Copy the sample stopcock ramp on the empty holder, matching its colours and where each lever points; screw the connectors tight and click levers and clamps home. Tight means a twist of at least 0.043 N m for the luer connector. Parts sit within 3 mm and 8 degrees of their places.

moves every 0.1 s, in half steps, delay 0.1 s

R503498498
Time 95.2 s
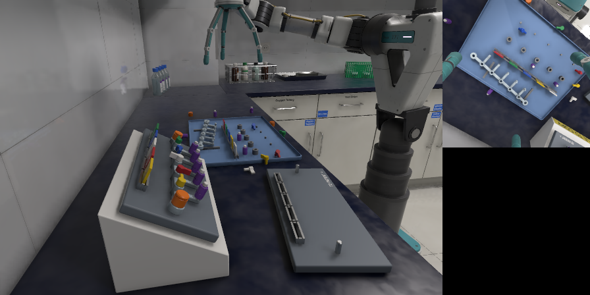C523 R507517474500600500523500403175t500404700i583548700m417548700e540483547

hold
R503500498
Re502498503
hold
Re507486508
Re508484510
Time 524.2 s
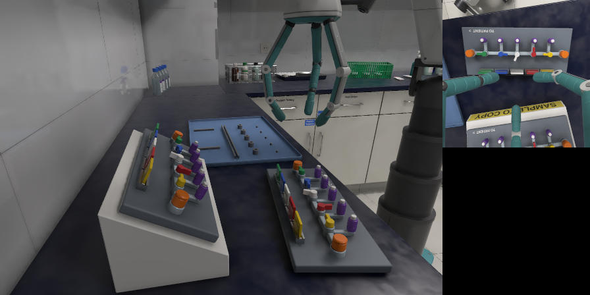C523 R536532362500600500449500414059t500464699i531518699m469518699e524457451

R490548478500510500500t500491500i508504500m492505500
R479586462500518500500t500487500i512507500m488507500
R471612452500522500500t500484500i514508500m486508500
R468618451501522502500t500484500i515509500m485508500
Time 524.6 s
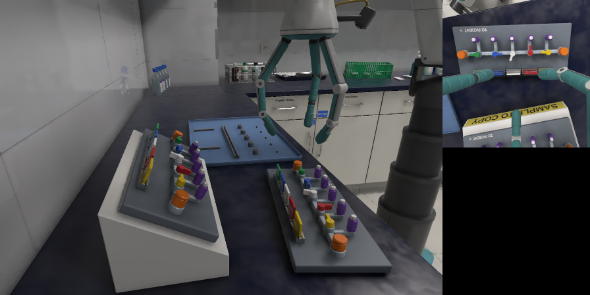C523 R533543358501600500443500418088t500449699i543525700m457525700e525462446

R473612456499520503500t500483500i515509500m485509500
R481596465499516503500t500484500i515509500m485509500
R487578477t500484500i515508500m485509500
R495552487498506501500t500486500i512507500m488507500
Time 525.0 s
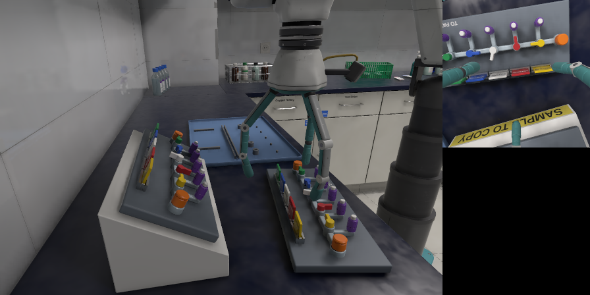C523 R529559352501600500436501423133t500427699i563537700m437537700e528470440

Rt500492500
hold
hold
hold
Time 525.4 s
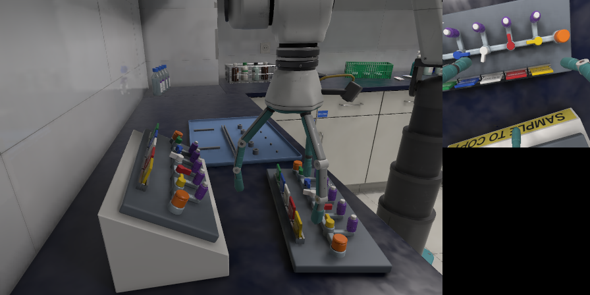C523 R528563351500600500435500424149t500419699i570540700m430540700e528472439

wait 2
R502510499
R502524499
R502534499
R503534501
R503530501
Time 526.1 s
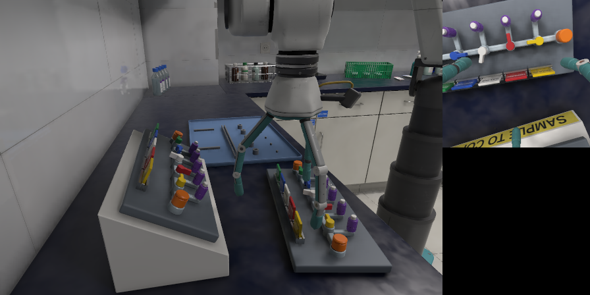C523 R528567351500600500435500424149t500419699i570540700m430540700e529475438

R503524501
R503516501
hold
R503502496
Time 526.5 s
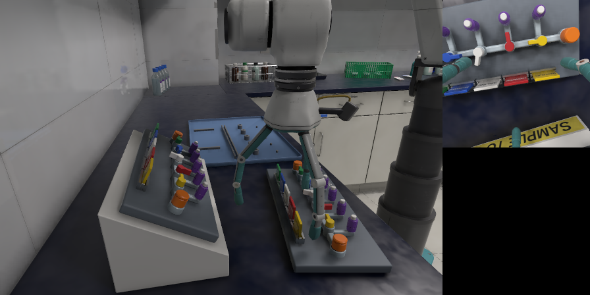C523 R528571351500600500435500424149t500419699i570540700m430540700e529476438

R502498495
R502498492
R501496490
R501498490
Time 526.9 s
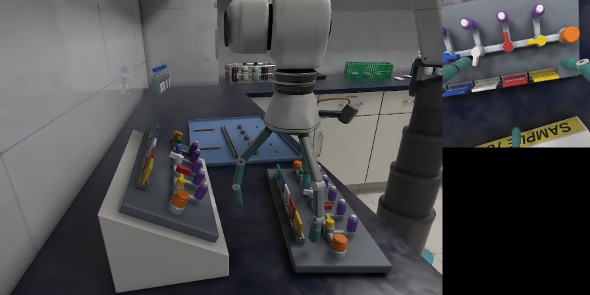C523 R528571350500600500435500424149t500419699i570540700m430540700e530477437

R501496490
hold
R502496495
hold
